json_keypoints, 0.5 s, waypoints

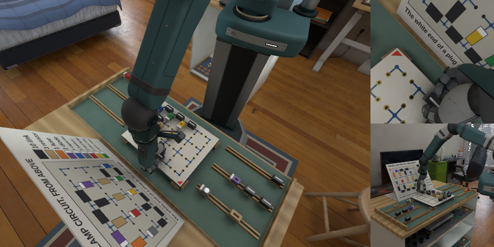R 583 -80 66, -59 12 -80, 78 -15 -60, 11, tips 17 47 121, 23 72 100, 5 74 105. Base. Camera 785 68 599, -53 -20 -83, -43 90 5
{"arm": {"points": [654.5, -94.2, 161.6, 571.1, -78.0, 75.5, 595.5, -82.7, 56.6], "thumb": [17.5, 47.0, 120.6], "index": [22.9, 72.1, 99.7], "middle": [5.1, 74.3, 104.7]}, "base": [0.0, 0.0, 0.000]}

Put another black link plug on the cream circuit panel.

{"arm": {"points": [653.8, -94.4, 157.4, 574.8, -79.0, 67.8, 590.4, -82.1, 55.8], "thumb": [18.2, 53.6, 117.8], "index": [22.8, 71.3, 99.6], "middle": [5.1, 73.3, 104.6]}}
